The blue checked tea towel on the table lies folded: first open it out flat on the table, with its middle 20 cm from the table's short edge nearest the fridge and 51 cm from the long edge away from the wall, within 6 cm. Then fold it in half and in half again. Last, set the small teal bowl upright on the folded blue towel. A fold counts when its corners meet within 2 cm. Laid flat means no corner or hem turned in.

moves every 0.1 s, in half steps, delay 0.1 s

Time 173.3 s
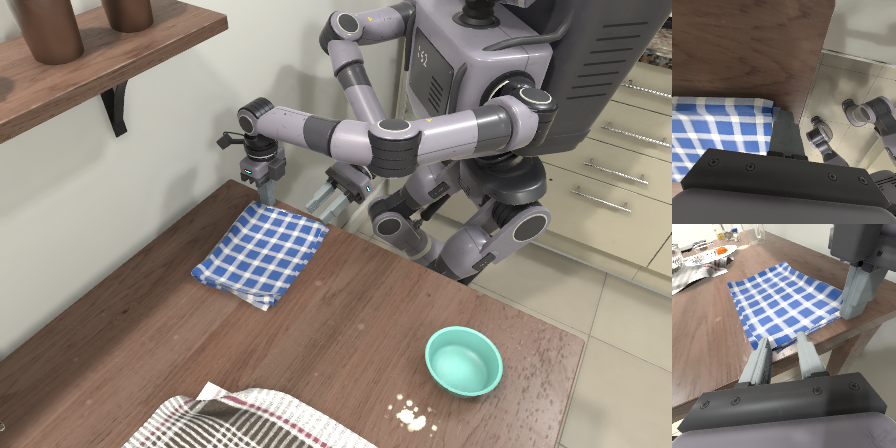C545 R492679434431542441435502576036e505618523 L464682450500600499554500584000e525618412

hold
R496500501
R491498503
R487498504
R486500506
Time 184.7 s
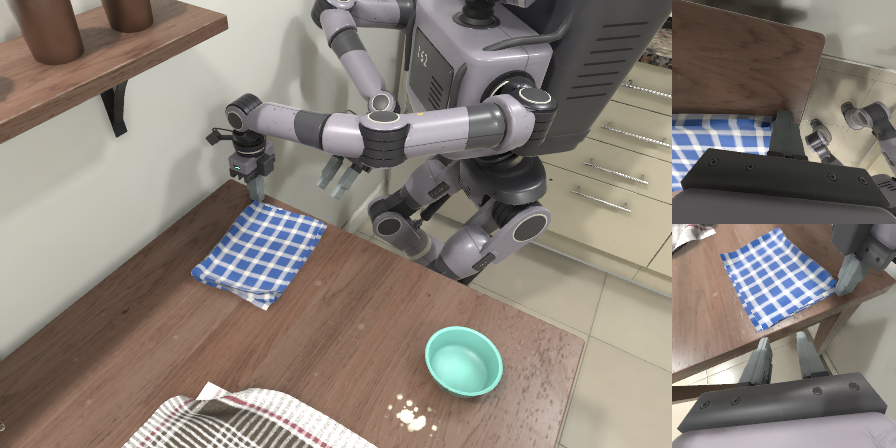C545 R499673446446567449431500573036e500607534 L458682454500600499554501584000e521620421

hold
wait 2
L500498500
L500492500
L500476500
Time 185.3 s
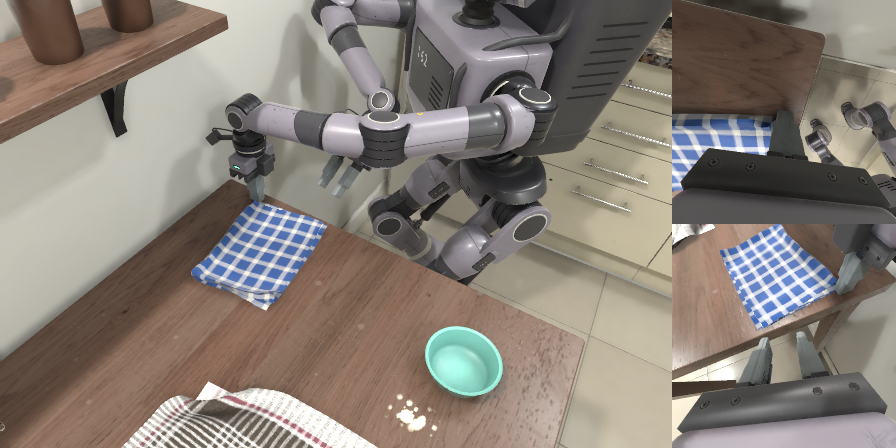C545 R499672447447568449431500572036e500605535 L458682454500600499554500584000e521620421

L503460497
R500498500 L509446483
L513442470
L510454473
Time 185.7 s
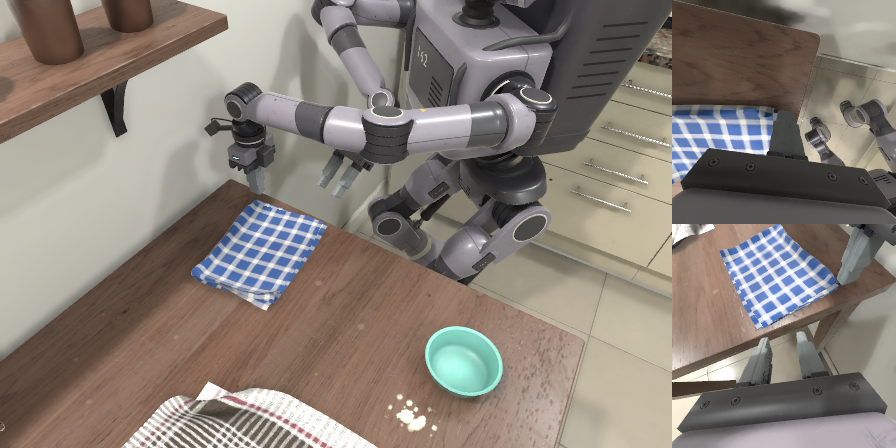C545 R499672447447568449431500572036e500605535 L459674452500600499554501584000e522616419

L507474485
L503490494
hold
hold
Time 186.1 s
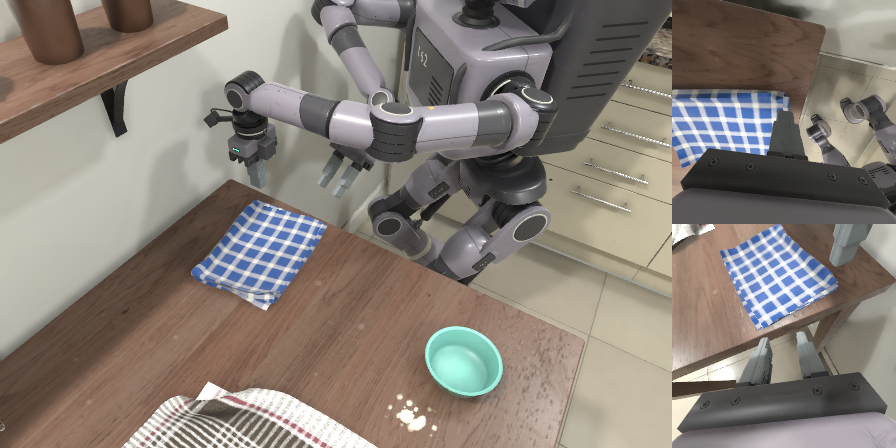C545 R499672446447568449431500572036e500605535 L460667448500600499554500584000e524612415

L500500500
L501500499500500500540
L506498492500500500540
L516494479499498501540
L534488455496498501540
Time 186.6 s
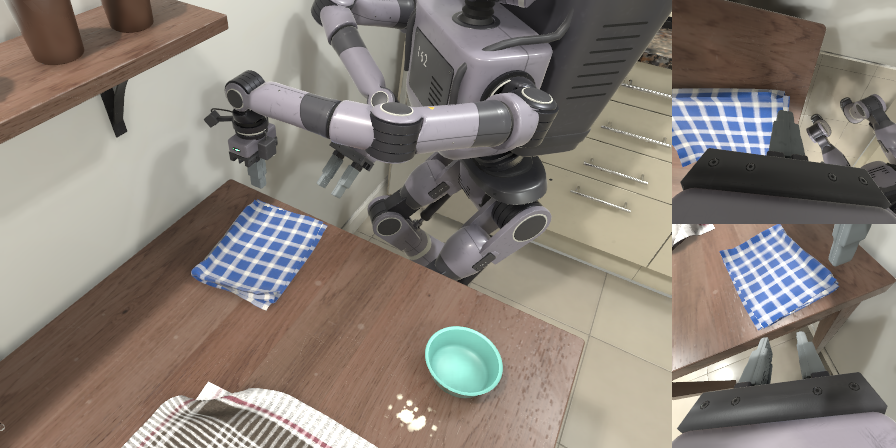C545 R499672447447568449431500572036e500605535 L461667448500600499554500584000e524612414

L550484434496498501533
L559480423496496501500
L563478419494496503500
L563478419494496503500
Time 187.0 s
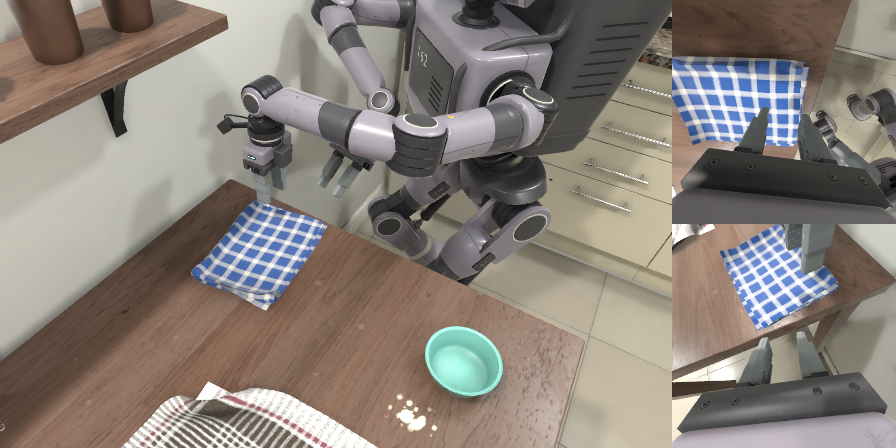C545 R499672447447568449431500572036e500605535 L470663435498600496552504585042e533609400

L563480421496496501500
L563480421494496500500
L564482423493496501500
L571486424493496501500
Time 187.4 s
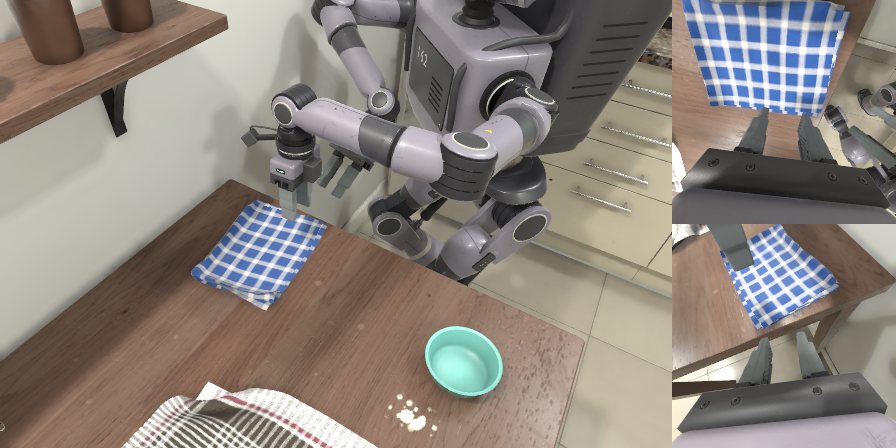C545 R499672446447568449431500572036e500605535 L484659417496600492550509586042e549608386

L577494433494496503500e585502456
L580500436494496503500
L583500439493496501500
L584502437493496501500
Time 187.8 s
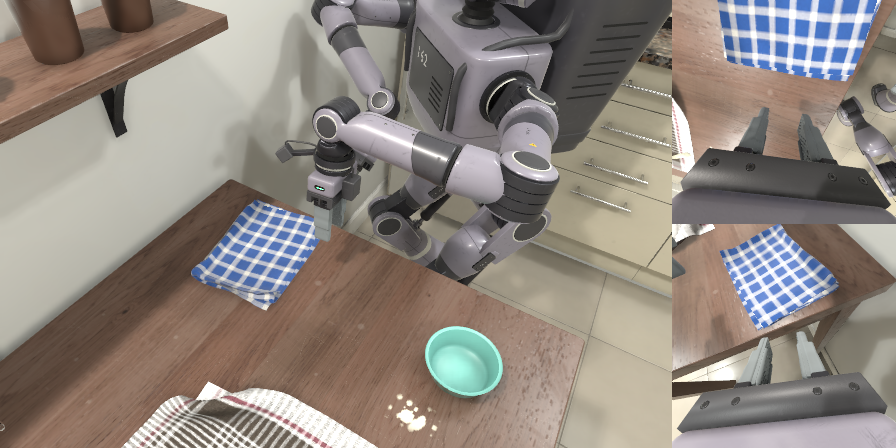C545 R499672447447568449431500572036e500605535 L500657402494599487547514587042e567609376

L581502440493496504500
L584502437491494503500
L584500437491494503500
L583500439494496503500
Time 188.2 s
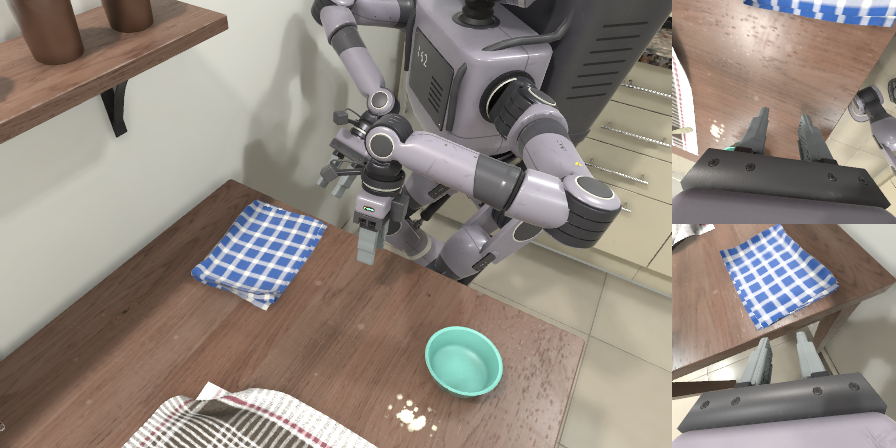C545 R499672446447568449431500572036e500605535 L519657388491598481543521588042e589616371

L585502439494496503500
L584502437493496501500
L583502439493496501500
L580506441494496503500e580548530
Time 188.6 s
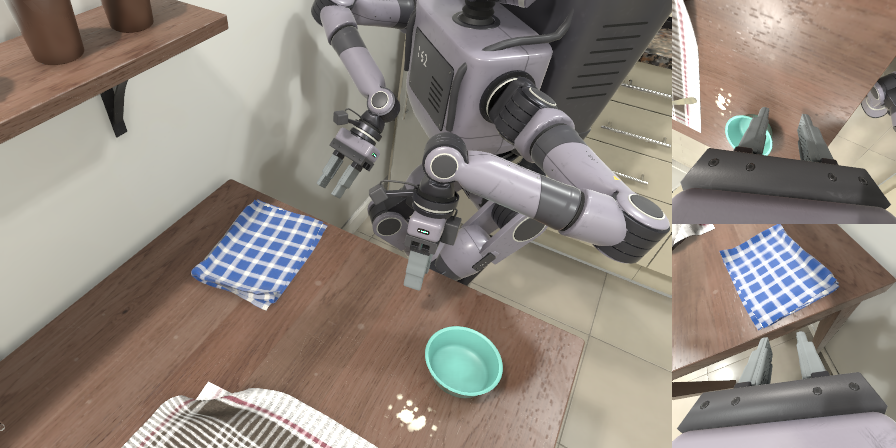C545 R499672446447568449431500572036e500605535 L537658375489596476540526588042e610625372

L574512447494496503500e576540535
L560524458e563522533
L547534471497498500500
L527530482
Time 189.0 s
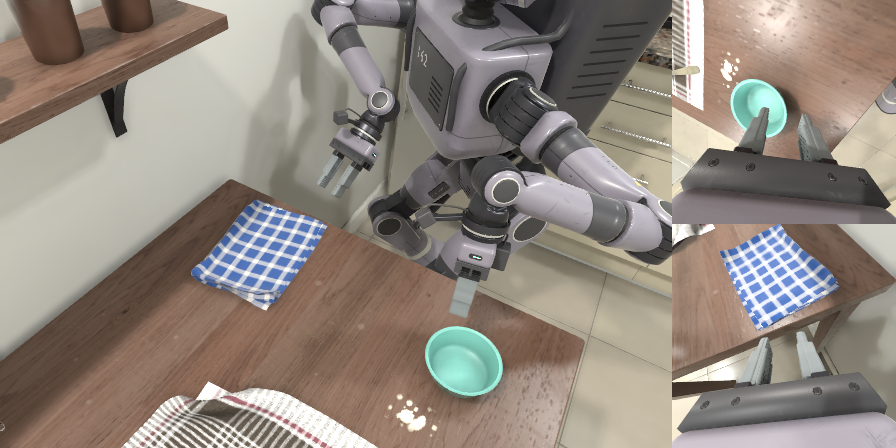C545 R499672447447568449431500572036e500605535 L552660363488595472537531588042e627632380

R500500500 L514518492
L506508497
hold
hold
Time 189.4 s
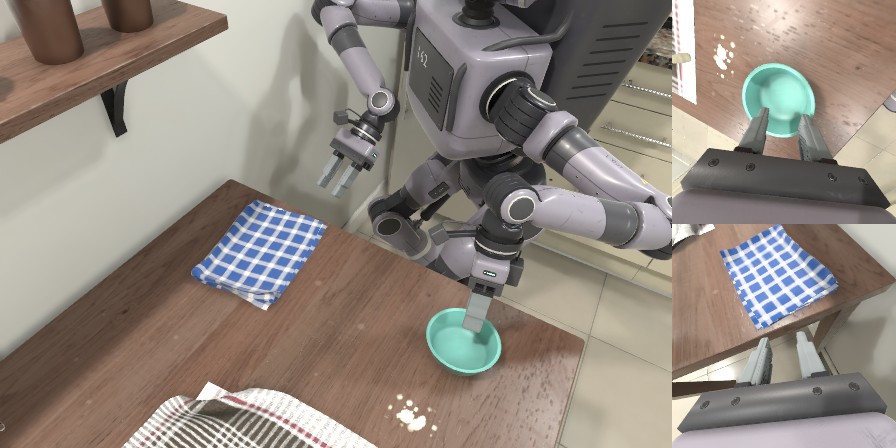C545 R499672447447568449431500572036e500605535 L556665361488595471537531588042e632634383

hold
L500500500
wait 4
L503500511
L505500526500502500500
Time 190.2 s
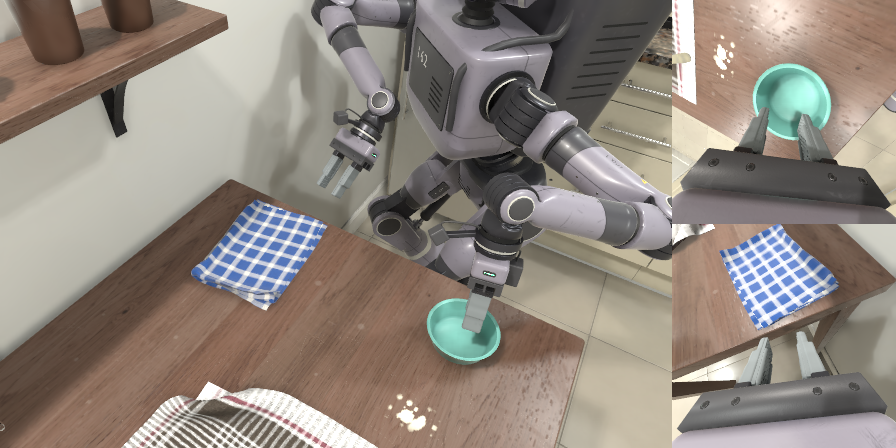C545 R499672447447568449431500572036e500605535 L556665361488595471537531588042e632634383

L511500551500504500500
L515506569501506499500e518490513
L509520552
L501534518
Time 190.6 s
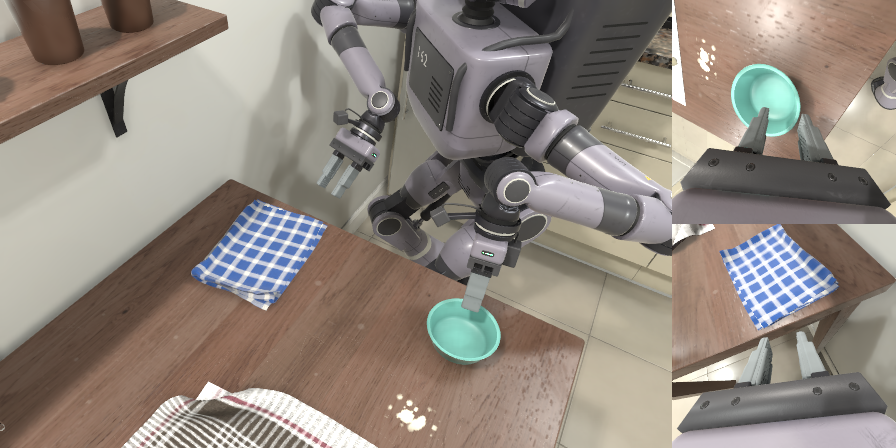C545 R499672447447568449431500572036e500605535 L559666372488595472540531586042e635633385

L497544497
L496544490
L497532489
L499518493
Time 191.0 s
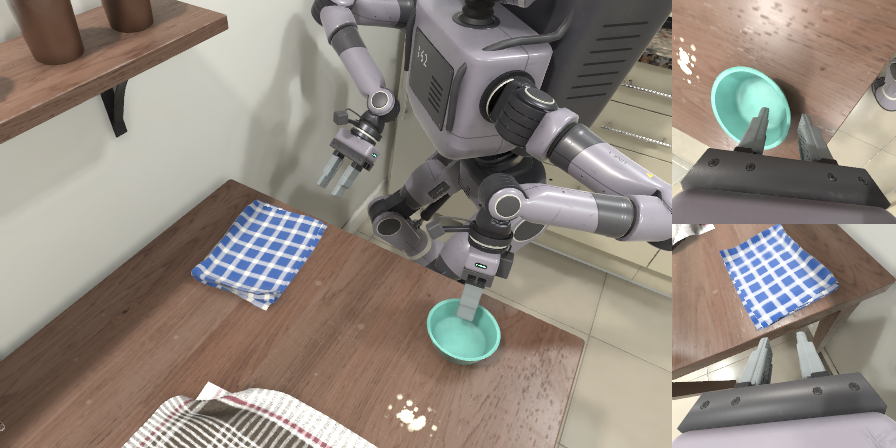C545 R499672447447568449431500572036e500605535 L558675372488595472540530587042e636632386

hold
hold
hold
L500500500500500500496
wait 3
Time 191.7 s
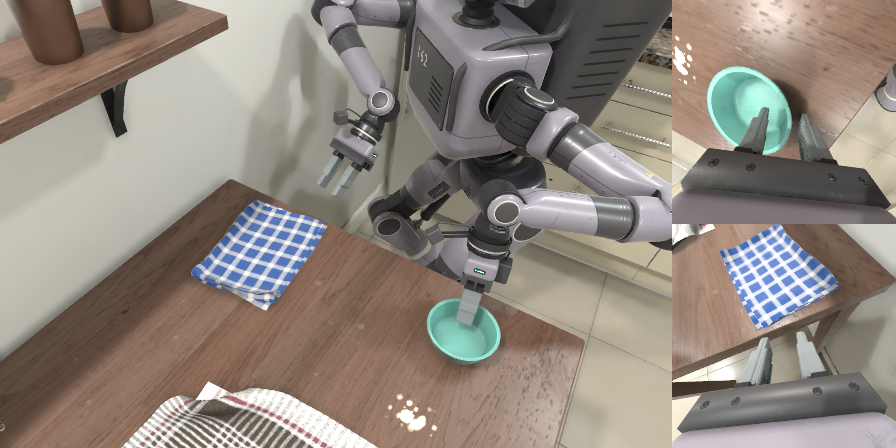C545 R499672447447568449431500572036e500605535 L558676371487595472540530587042e637632386

L500500500500500500496
hold
L500500500500500500496
hold
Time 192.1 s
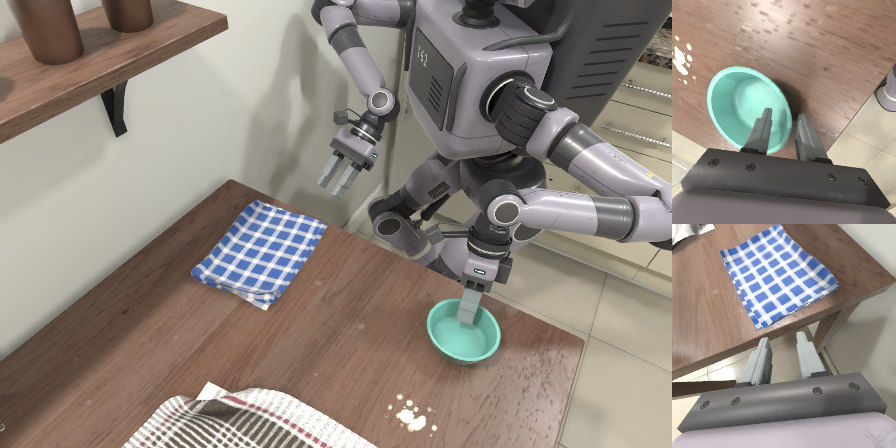C545 R499672447447568449431500572036e500605535 L558676371488595472540530587034e637632386

L500500500500500500496
hold
L500500500500500500496
hold
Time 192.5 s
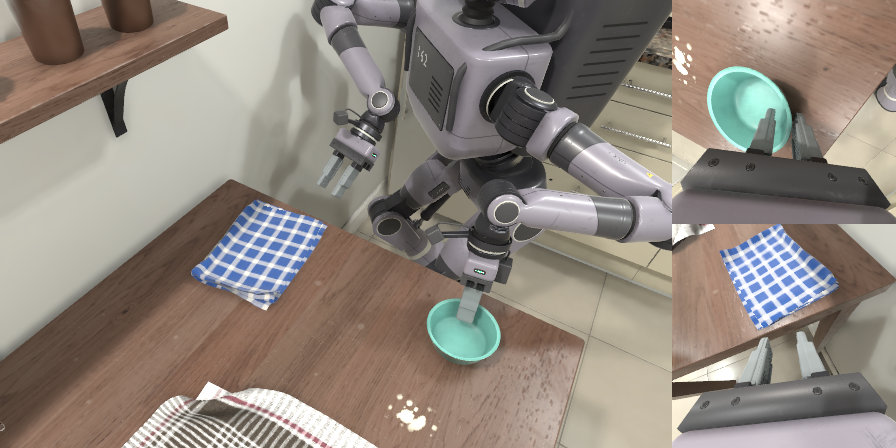C545 R499672447447568449431500572036e500605535 L558676371488595472540530587026e637632386

L500500500500500500496
hold
L500500500500500500496
hold
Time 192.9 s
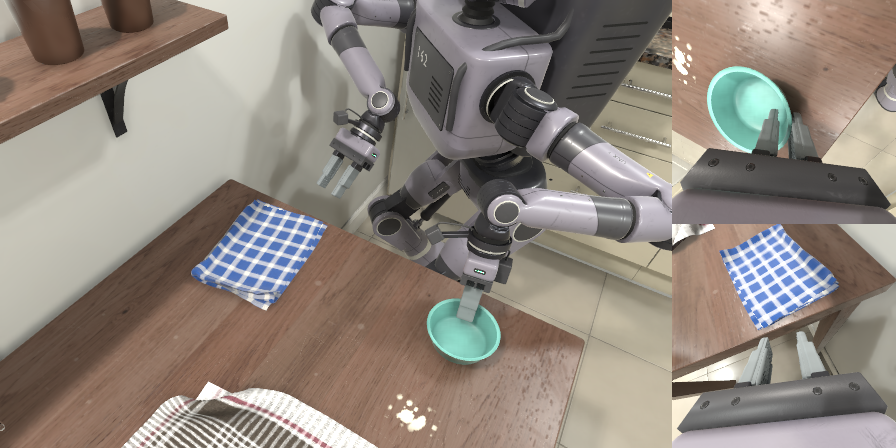C545 R499672447447568449431500572036e500605535 L558676371488595472540530587018e637632386

L500500500500500500496
hold
L500500500500500500497
hold
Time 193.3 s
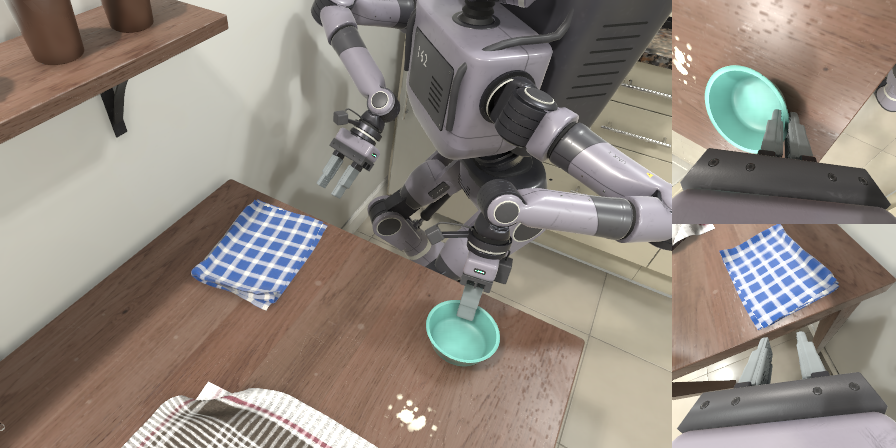C545 R499672447447568449431500572036e500605535 L558676371488595472540530587010e637632386

L500500500500500500497
hold
hold
L500502500500502500505
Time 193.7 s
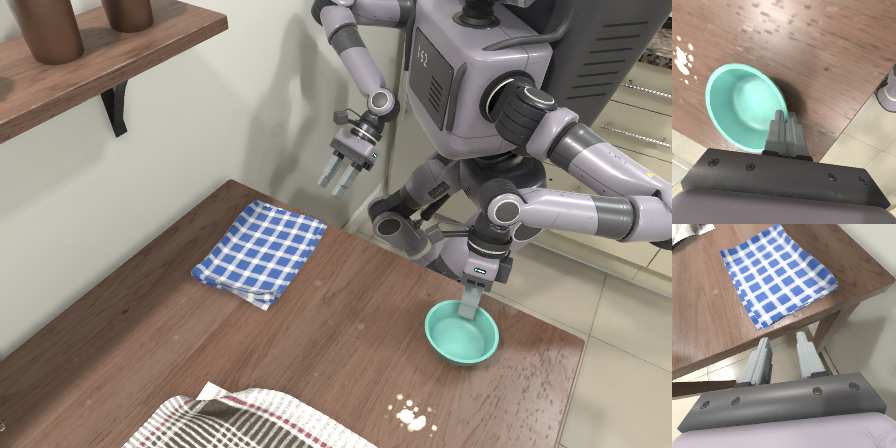C545 R499672447447568449431500572036e500605535 L558676371487595472539531587005e637632386

hold
hold
hold
hold
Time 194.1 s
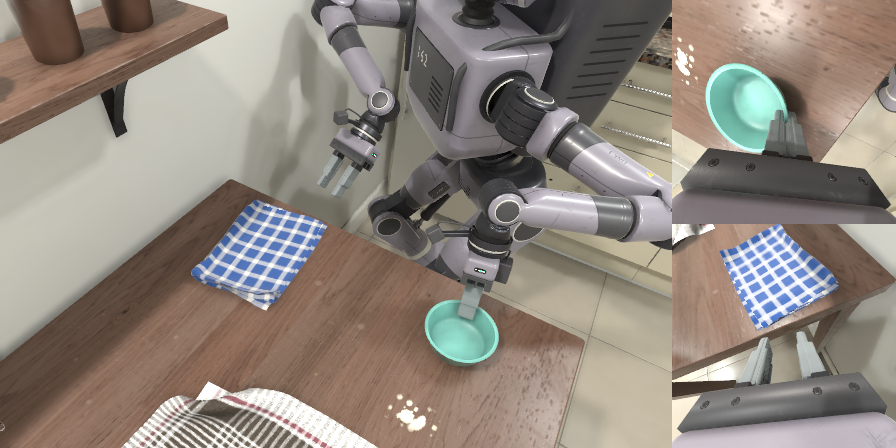C545 R499672447447568449431500572036e500605535 L558676371487595472540531586005e637632386

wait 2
L499494501
L496484501
L482462507501498499500e475500480
L464444518501500499500e449496466
L442444529500506500500
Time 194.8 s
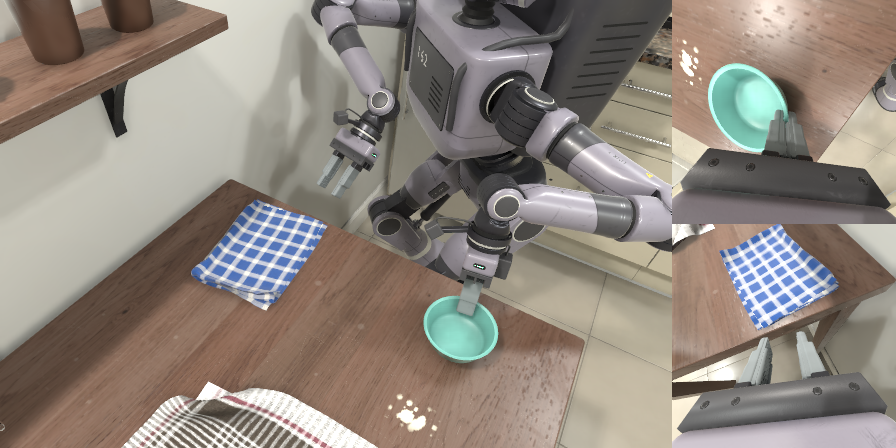C545 R499672447447568449431500572036e500605535 L557672372487595472540530587005e634632384

L423456539500514500500
L412476544500524500500
L406492547500532500500
L408500549500536500500
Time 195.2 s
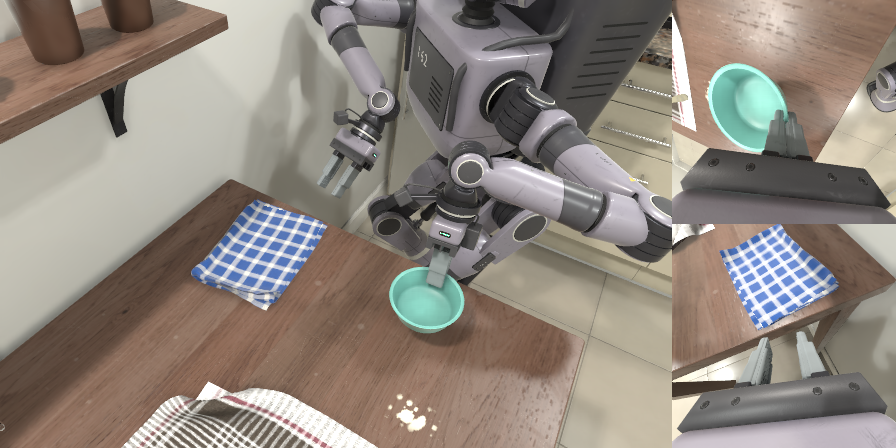C545 R499672447447568449431500572036e500605535 L541663380485595474549530582005e617626375

L405500551500538503500
L406500550500538503500
L406500547501538501500
L405502549500538500500e405474503
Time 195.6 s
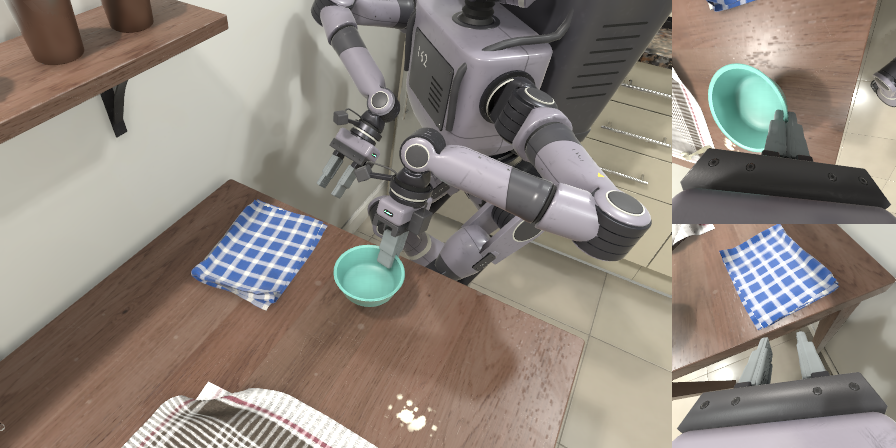C545 R499672447447568449431500572036e500605535 L521663391479595479569530566005e597620370

L406502550499536501500e412474508
L406500550500536503500
L408500549501536501500
L412502547500536500500
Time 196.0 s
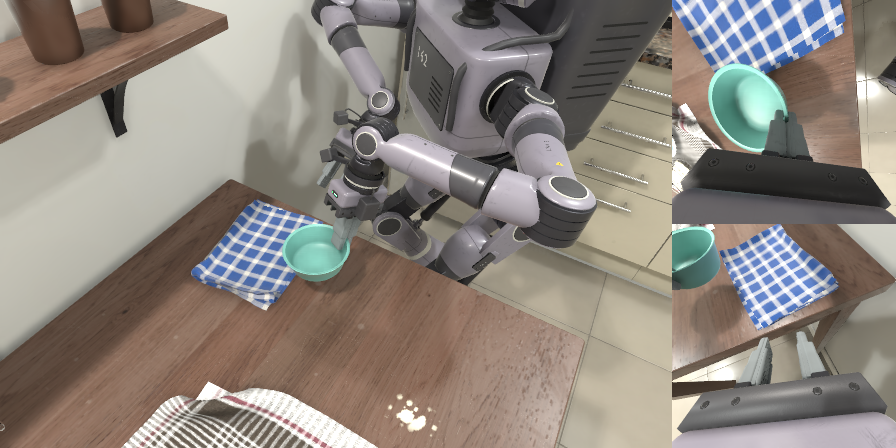C545 R499672447447568449431500572036e500605535 L501663402474595486585530544005e576615372

L418508545500532500500
L430522535501520501500
L445534526500508503500
L459538521
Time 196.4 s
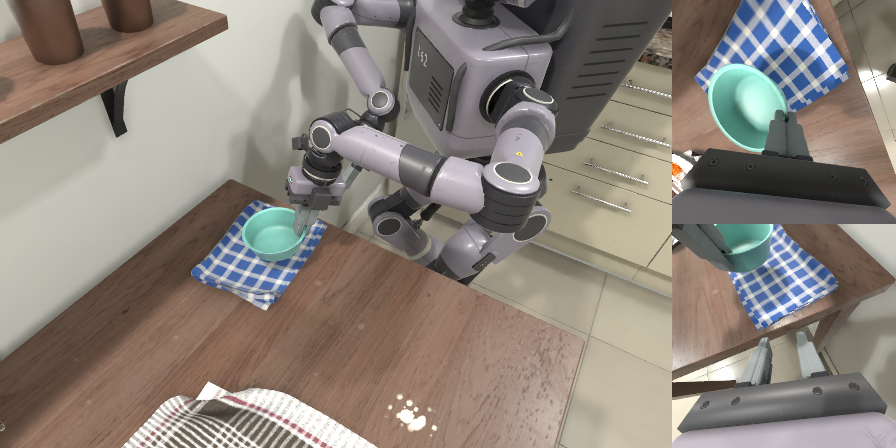C545 R499672447447568449431500572036e500605535 L483665412472596492593529524005e560614378

L466538517
L480534508500500500500
L493524501
L500514500
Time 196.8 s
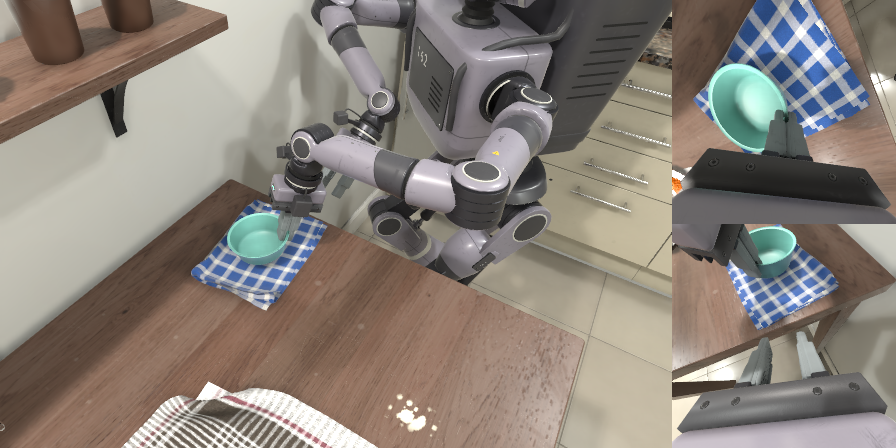C545 R499672447447568449431500572036e500605535 L476674416471595492593530523005e552617382

L503510500
hold
hold
hold
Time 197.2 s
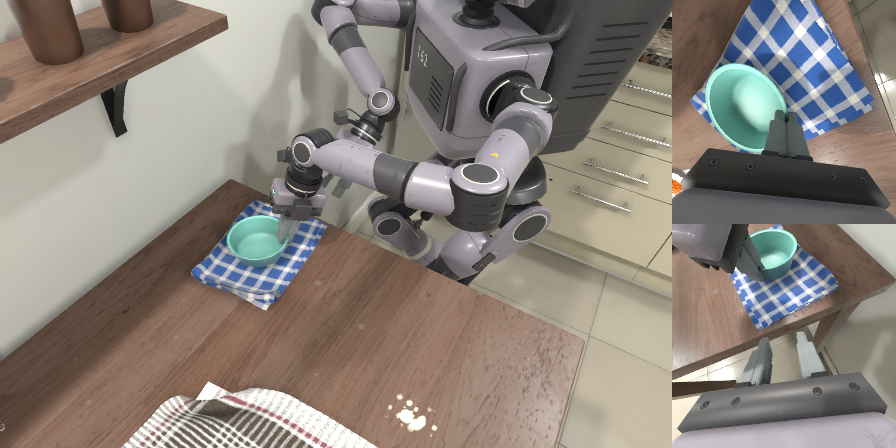C545 R499672447447568449431500572036e500605535 L475675416470595492592531523005e552618381

L500504500501500499537
hold
hold
L501504499
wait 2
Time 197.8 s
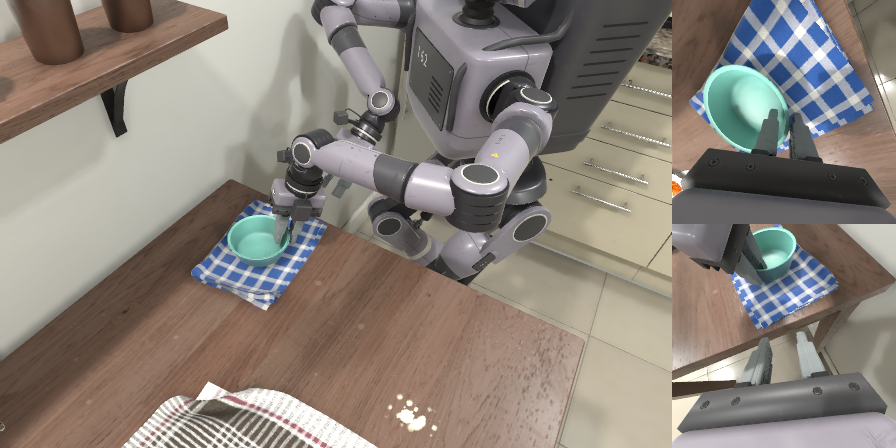C545 R499672447447568449431500572036e500605535 L475676416470595493592531523035e553618381

hold
hold
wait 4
R501498501501500499500 L500494500
R506494503504498496500 L504484501
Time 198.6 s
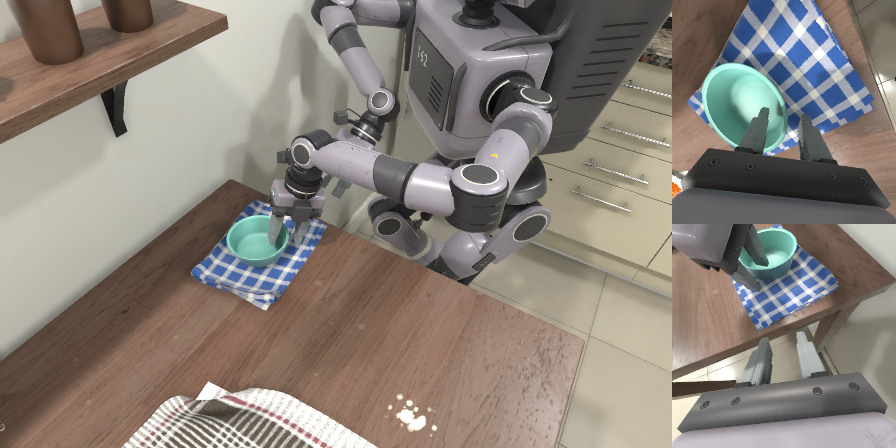C545 R499672447447568449431500572036e500605535 L476676416471595493592530523042e552618381

R514482506509496492500 L511462503
R525468509516492485500 L518434504e513468496
R534458512521490482500 L533422499
R537456512523488480500 L554430489
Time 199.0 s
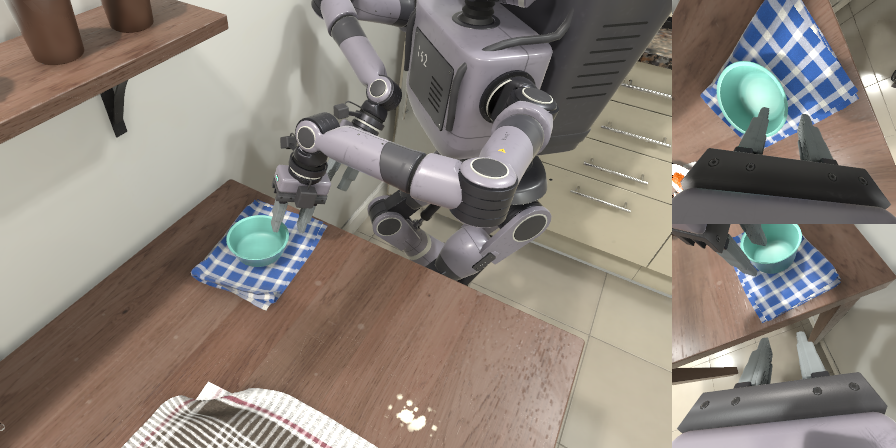C545 R503667448455576454428500569036e500602536 L479665416470595493592531523042e554615381

R538456513524488479500 L571446478
R537456514523490478500 L581458471
R531464512519490482500 L585464467
R520478506511494489500 L584466468
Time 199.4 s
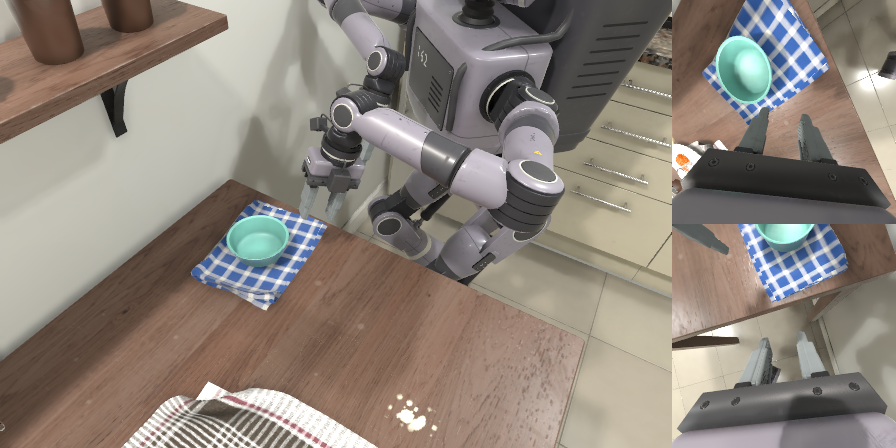C545 R511658451471589465422500563036e501596538 L495654411470595492592531523042e567611375

R510490504506498494500 L570472474
R504496501 L545482483
L521492493
L509498497
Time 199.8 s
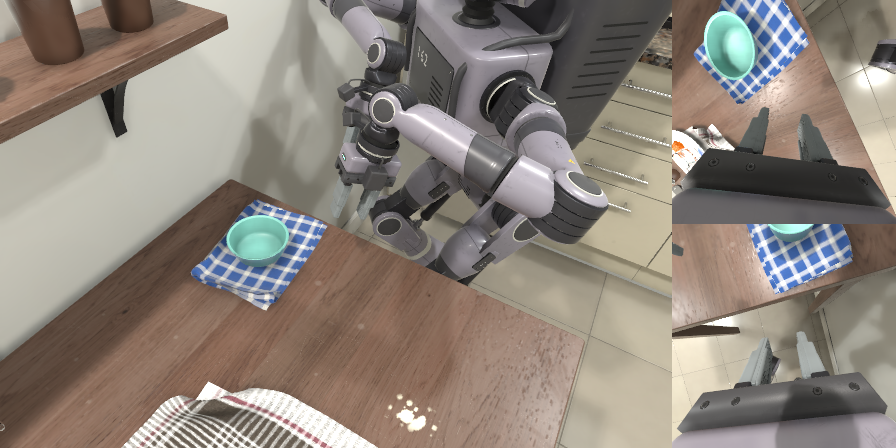C545 R513655452475591468421500561036e502595538 L507649406470595492592531523042e581613371

L501500499
hold
hold
hold
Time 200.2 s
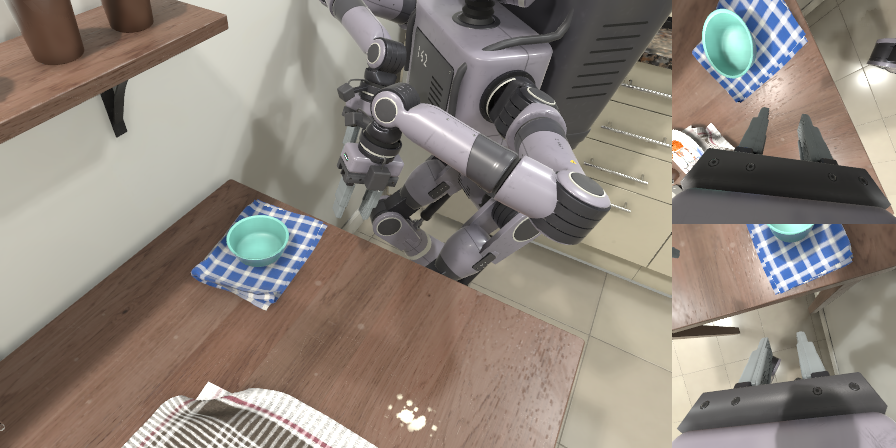C545 R513655452475591468421500561036e502595537 L508649406470595492592531523042e582613371

hold
hold
hold
hold
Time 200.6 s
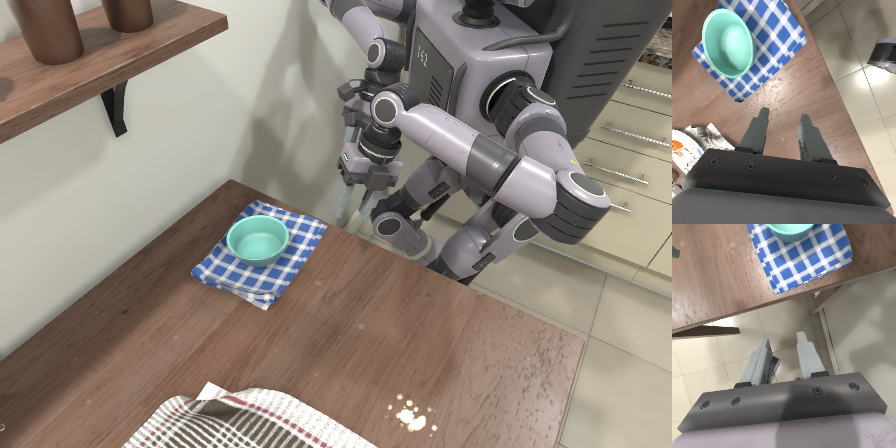C545 R513656452475591468421500561036e502595537 L508649406471595492592530523042e582613371

done
